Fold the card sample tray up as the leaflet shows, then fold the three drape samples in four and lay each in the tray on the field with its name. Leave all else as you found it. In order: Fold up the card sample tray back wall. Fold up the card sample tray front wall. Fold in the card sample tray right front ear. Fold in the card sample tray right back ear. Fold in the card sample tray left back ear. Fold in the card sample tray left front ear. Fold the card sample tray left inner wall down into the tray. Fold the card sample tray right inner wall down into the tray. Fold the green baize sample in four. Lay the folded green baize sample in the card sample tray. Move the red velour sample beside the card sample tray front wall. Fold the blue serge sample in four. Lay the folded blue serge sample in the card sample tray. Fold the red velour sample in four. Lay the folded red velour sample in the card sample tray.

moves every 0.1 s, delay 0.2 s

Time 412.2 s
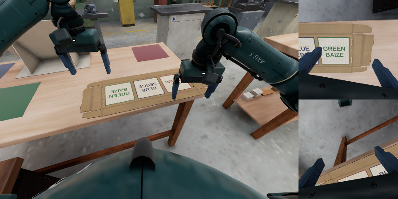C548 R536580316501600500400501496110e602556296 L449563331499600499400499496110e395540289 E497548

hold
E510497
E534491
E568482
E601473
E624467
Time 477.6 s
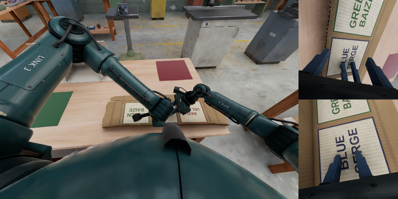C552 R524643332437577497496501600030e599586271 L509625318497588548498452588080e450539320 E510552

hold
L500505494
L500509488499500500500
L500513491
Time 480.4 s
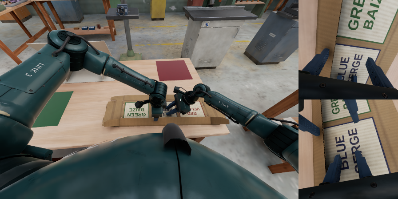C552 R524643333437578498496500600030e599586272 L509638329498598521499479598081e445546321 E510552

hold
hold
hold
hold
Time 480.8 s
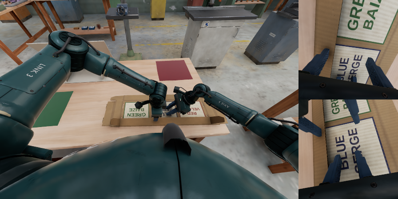C552 R524643333437577498496500600030e599586272 L509639329498598521499478598081e445546320 E510552

hold
hold
hold
L499507505e503499500
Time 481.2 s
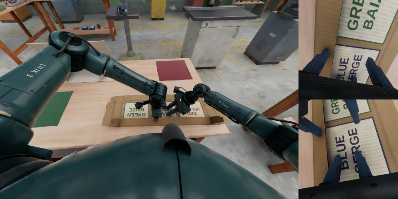C552 R524643333437577498496500600030e599586272 L509639329498598522499478598081e445546320 E510552

L498502503
L498497500
L498494498
L498493495
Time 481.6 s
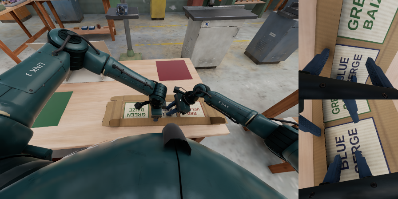C552 R524643332437577497496500600030e599586271 L508638328498597523499477597080e445545320 E510552

L498493494
L499494491
L500494490
L501494490
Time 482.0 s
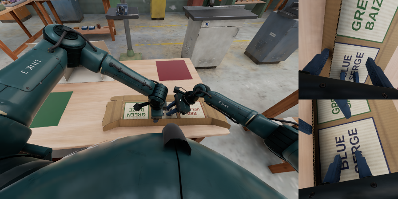C552 R524643332437577497496501600030e599586271 L508634324498597524498475597081e444543320 E510552

L501492493
L501489498
L500487503
L500492504499500500500
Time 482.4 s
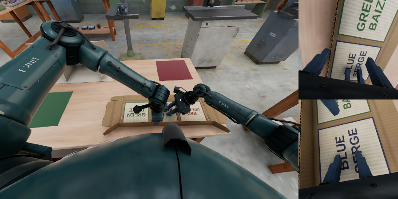C552 R524643332437577497496501600030e599586271 L508630320498597525498475597080e444541320 E510552

hold
hold
hold
L500503517495500500500
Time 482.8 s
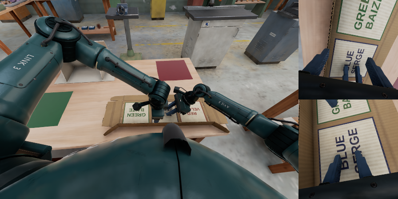C552 R524643332437577497496501600030e599586271 L508627321498597525498475597080e443538320 E510552

L499504533490500500500e492503500
Re495503498 L498506542488500499500e493506500
L499507541488500499500
L499512540488500500500
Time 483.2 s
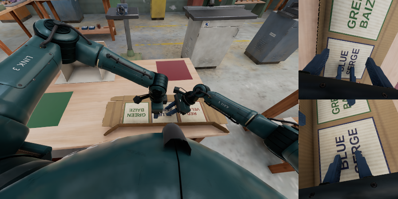C552 R524644332437577497496501600030e599587271 L508629329498599516498484599080e442540320 E510552

L499516541489500500500
R500520497 L499520540489500500500
L500520538490500499500
L500522528
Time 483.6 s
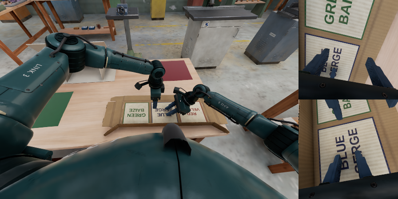C552 R524644332437577497496501600030e599586271 L507633345499600499498500600080e443547320 E510552

L499523517498500500500
L500517508
L500509505
hold
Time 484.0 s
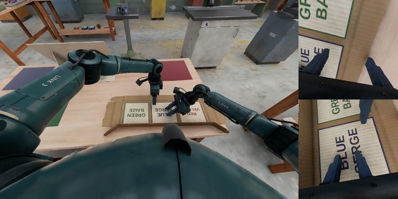C552 R524644332437577497496501600030e599586271 L507642355499600491497509600080e452557318 E510552

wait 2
L500502502
L500503502
hold
L501504501
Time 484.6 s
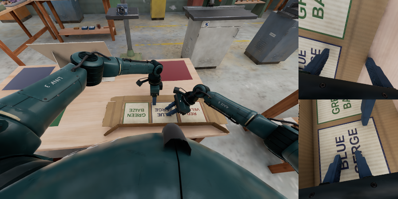C552 R524644332437577497496501600030e599586271 L507643355499600492498508600080e453559318 E510552

hold
L501504502
L500503502
L500503501
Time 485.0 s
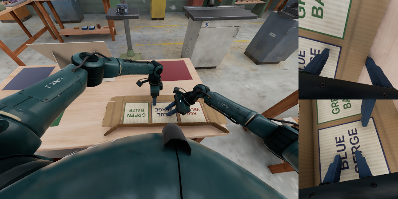C552 R524644332437577497496501600030e599586271 L507643355499600492498508600080e453559317 E510552

L500503502
L500504502
hold
L500502502
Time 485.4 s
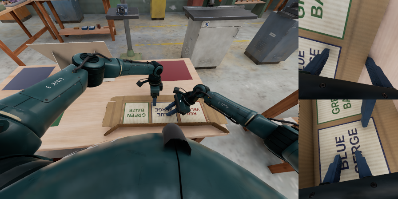C552 R524644332437577497496501600030e599586271 L507644355499600492498508600080e454560317 E510552

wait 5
L500502500
L500502496
L500503493
L500503491
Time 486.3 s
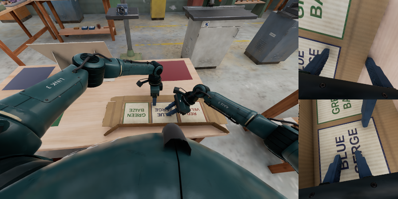C552 R524644332437577497496501600030e599586271 L507644355499600492497508600080e453560317 E510552

L500503490
R500501501500500500500 L500501501500500500500
hold
hold
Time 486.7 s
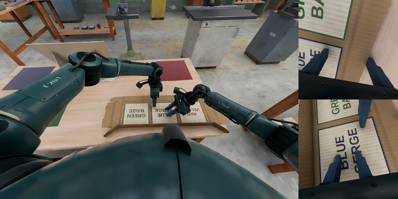C552 R524644331436577496496501600030e599586271 L507644353500600494497506600083e451559317 E510552

hold
hold
hold
R500502500
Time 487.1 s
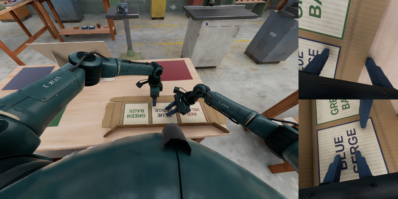C552 R524643332436577497496501600030e599586270 L507644354499600494497506600080e451559317 E510552

R500504500
R500505500
R501506500
R501507500
R500509500
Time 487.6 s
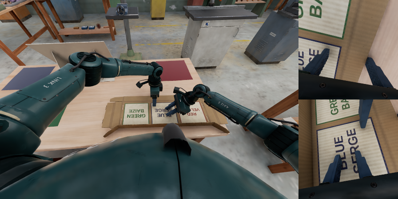C552 R524644332436577497496501600030e599586271 L507644354500600494497506600080e451559317 E510552

R500510500
R500512500
R500513500
R501514500
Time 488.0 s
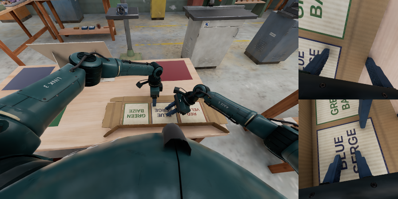C552 R524644332436577497496501600030e599586271 L507644354499600494497506600080e451559317 E510552

hold
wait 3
L500502501
L500502500
hold
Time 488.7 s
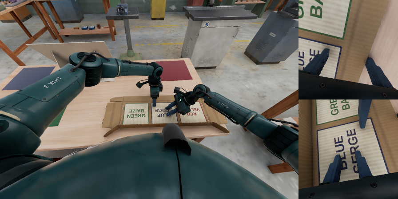C552 R524644332435576497496501600030e599587271 L507644354500600494497506600080e452559317 E510552

L500502499
hold
L500502498
L500502497
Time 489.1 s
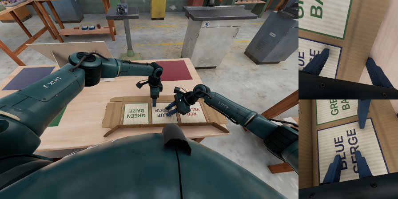C552 R524644332435576497496501600030e599587271 L507644354500600495497505600081e451559317 E510552

L500502496
L501502495
L501502494
hold
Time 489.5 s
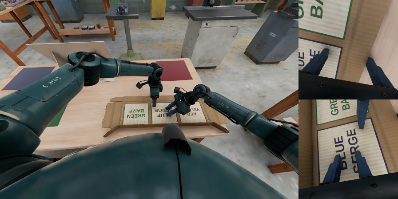C552 R524644332435576497496501600030e599587271 L507644353500600495497505600082e451559317 E510552

L501502494
hold
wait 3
L500502492
L500502491
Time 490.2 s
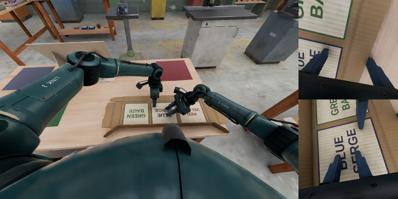C552 R524644332435576497496501600030e599587271 L507644353500600496497504600083e450559317 E510552

L501502491
R500501502500500500500 L500501502500500500500
hold
hold
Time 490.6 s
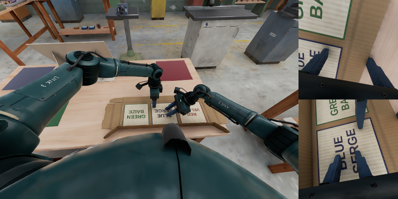C552 R524644332435576496495501600030e599587271 L507644352500600496497504600082e449558317 E510552

hold
hold
R499492498500500498510 L500494501
R498483496500500497500 L500488501
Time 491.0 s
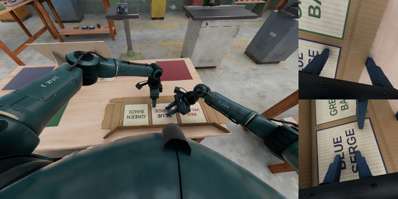C552 R524643332435576496495501600030e599586270 L507644352499600496497504600080e449558317 E510552

R498477496501500497500 L500485501
R497477494500500498500 L500486500499500499500
R494476481500500499500 L501487500496499496500
R490478466500500499500 L502488499494498492500
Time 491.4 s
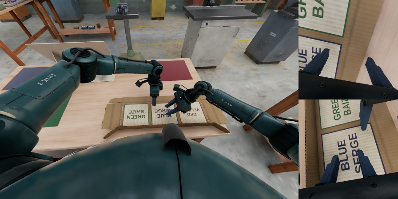C552 R523637330438578497495501600040e601584271 L507640353500600496497504600080e448556318 E510552

R489488455 L502489498492497490500
R489499454 L502489498491497490500
R493509466 L503490499491497490500
R497514483 L503490499491497490500
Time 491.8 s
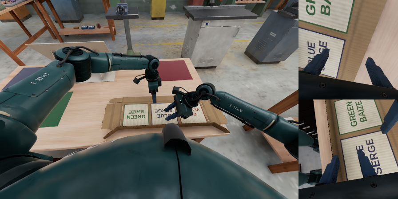C552 R519630316439579497496501600040e607581266 L508634352511599487495513599080e444556318 E510552

R500519494 L502489499492497490500
R501521498 L501488499492497490500
R501518499 L502488498492498490500
R501513500 L503488498491498490500e494501498
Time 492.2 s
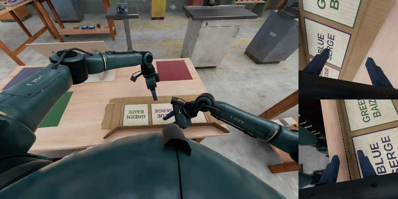C552 R518636309439579496496501600040e609584261 L508629352526594476494526596080e440558317 E510552

L502488499491497490500e495502499
R500503500 L502489499492497491500
L501493499495498494500
hold
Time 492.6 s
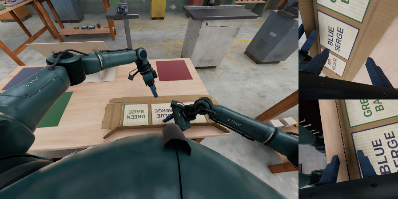C552 R518640308439579496495501600040e609586260 L509624351540585466495539592080e437559317 E510552

hold
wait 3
L500500498
L500499498
hold
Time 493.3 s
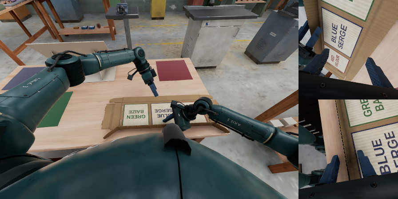C552 R518640309439579496495501600040e609586260 L509623351543583464495542591080e436560316 E510552

hold
hold
R500500500500500500460
hold
hold
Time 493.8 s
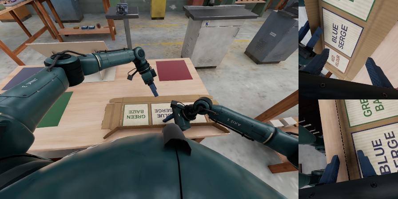C552 R518640309439579496495501600040e609586260 L509623351543583464495541591080e436560316 E510552

hold
hold
hold
hold
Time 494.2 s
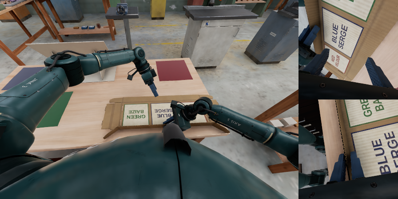C552 R518640309439579496495501600008e609586260 L509623351543583464495541591080e436560316 E510552

hold
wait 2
R500498497503500500500
R499495495506500501500
R499494494508500501500
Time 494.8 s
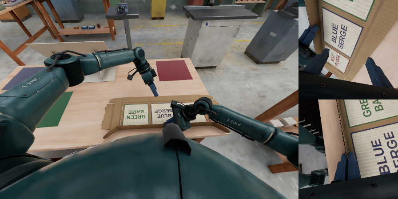C552 R518640309439579497495501600002e609586260 L509623351543583464495541591080e436560316 E510552

R500494494508500501500
R500495492506500501500
R501496491505500501500
R500496491505500500500
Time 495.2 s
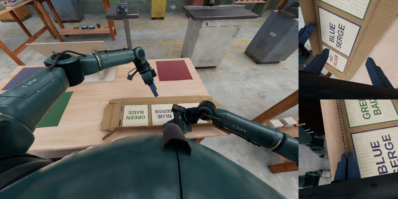C552 R518638306438578505495490599002e611585257 L509623351543583464495542591080e436560316 E510552

R501497490504500500500
R501497490504500501500
R501497490504500501500
R500497490504500500500
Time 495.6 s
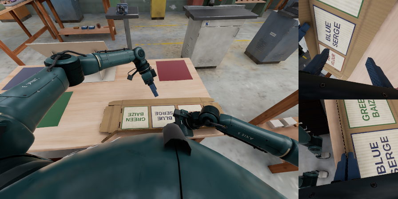C552 R519636302438578510496483599002e614585253 L509623351543583464495542591080e436560316 E510552

R500497490504500500500
hold
R500499498
hold
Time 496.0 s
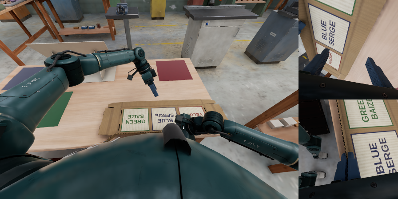C552 R519635298437577515496478597002e617584249 L509623351543583464495542591080e436560316 E510552

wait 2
R500501499504500500500
R500501499507500501500
R500500499508500501500
R500499499508500501500
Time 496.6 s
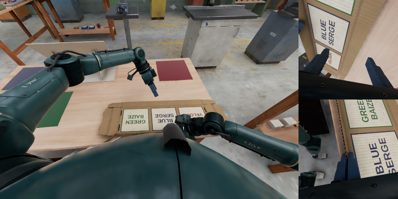C552 R519635298438576516496476597002e617584248 L509623351543583464495542591080e436560316 E510552

R500500499508500500500
R500500499508500500500
R500501499505500500500
hold
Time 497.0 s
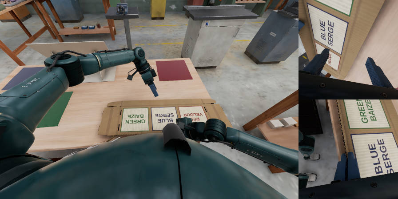C552 R519635297437573525496465594002e618585244 L509623351543583464495542591080e436560316 E510552

R500500500
hold
hold
R500500500501500500500 L500504498496497495500
L500509497491494490500
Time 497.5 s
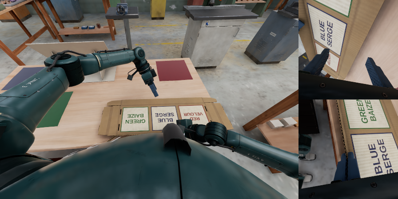C552 R519635297437572528496461592002e618585242 L509623351543583464495541591080e436560316 E510552

L500511497488493488500
L501510498489493488500
L502510498489492488500
L501510498489492488500
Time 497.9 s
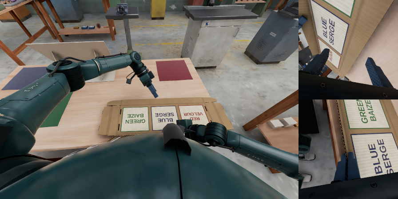C552 R519635297437572528496461592002e618586242 L509625350554573459495551586080e435565315 E510552

L501510499490494491500
L500509500492496494500
L500509500493497496500
L500509498494497497500
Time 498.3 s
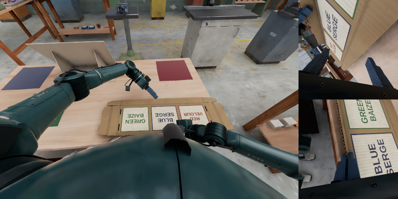C552 R519635297437572528496461592002e618586242 L510630349569557456496564576080e437573312 E510552

L500508495496498498500
L500506491
L500503491
L500500491
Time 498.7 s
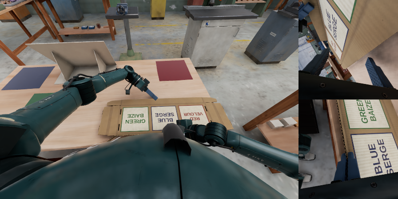C552 R519636297437572528496461592002e618586242 L510633348574550454496571570080e441577310 E510552

L500500491
L500500492
L500500495
hold
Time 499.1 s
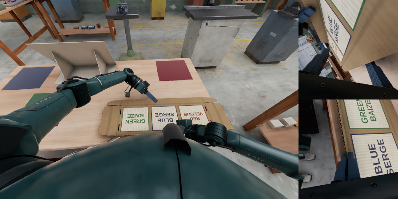C552 R519636297437572528496461592002e618586242 L510634344574549454496571570080e435578309 E510552

L500500499
hold
hold
R500501500496500500500
R500504501492500500500
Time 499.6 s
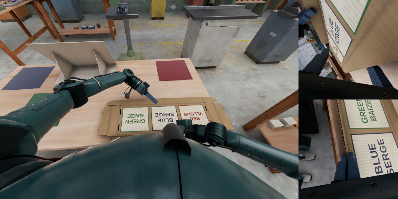C552 R519635297437572528496461592002e618586242 L510634343574549454496571570080e433579308 E510552

R500505502490500499500
R500505502489500499500
R500505502489500499500
R500505502491500499500
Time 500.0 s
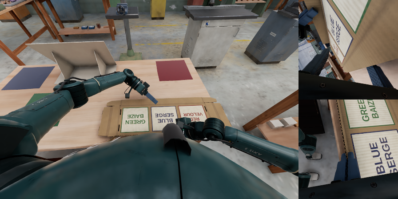C552 R519637297437575519495471596002e617585245 L510634343574550454496571570080e433579308 E510552

R500504501494500499500
R500504500498501500500
R501503500
R501503500500500500500
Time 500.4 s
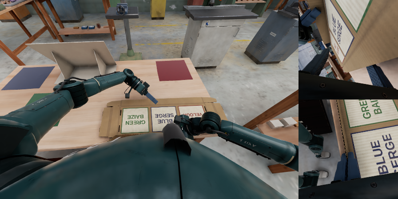C552 R519639298438578511495483598002e615585250 L510634343574550454496571570080e433579308 E510552

hold
hold
hold
R500500500500500500528
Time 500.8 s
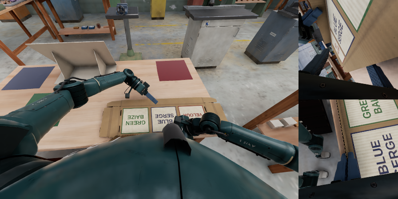C552 R519640298438577511495482598002e615586249 L510634343574549454496571570080e433579308 E510552

hold
hold
hold
hold
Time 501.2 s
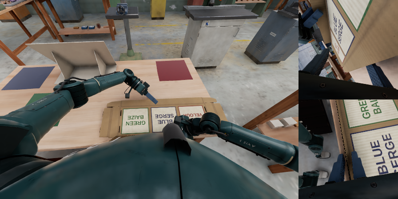C552 R519640298438577511495482598021e615586249 L510634343574549454496571570080e433579308 E510552

hold
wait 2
R500490498
R501479497e506490502
R502473498e507487503
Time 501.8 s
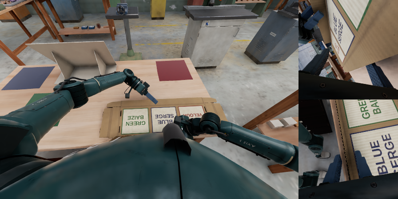C552 R519640298438577511495482598030e615586249 L510634343574549454496571570080e433579308 E510552

R501475501499500500500
R503485512494500500500
R505494523490500500500
R506499530487499500500
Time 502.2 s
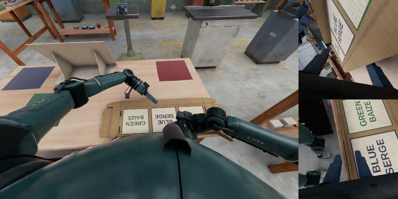C552 R519630298438578510495483598030e618582250 L510634343574549454496571570080e434579308 E510552

R505500530488499500500
R505503531492499500500
R505507530
R505509528
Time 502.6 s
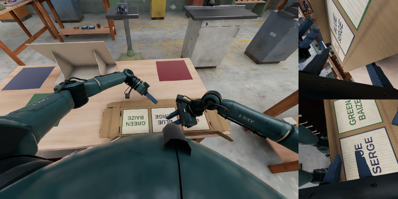C552 R522630310438578496494500600030e613581260 L510634343574549454496571570080e434579308 E510552

R504510527
R503516519
R502522511
R501517503
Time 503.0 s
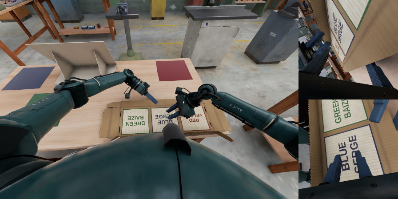C552 R523633321438578495494502600030e607582266 L510634343574550454496571570080e434579308 E510552

hold
hold
hold
R501503500
R502505500500501499500
